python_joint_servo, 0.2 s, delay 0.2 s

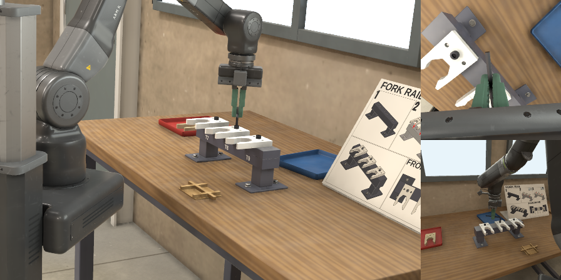R joints 29 37 83 0 60 -43, 472 -307 147, 0 0 -100, 24 -97 0, 5. Torso joints 492. Base. Camera -1254 -716 529, 93 26 -25, 28 -96 6
arm.servo_j([0.513, 0.653, 1.441, -0.001, 1.049, -0.750])
arm.gripper.move(0.005)
torso.move(0.492)
base.move(0.000, 0.000, 0.000)

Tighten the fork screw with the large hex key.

arm.servo_j([0.536, 0.671, 1.410, 0.001, 1.064, -0.479])
arm.gripper.move(0.000)
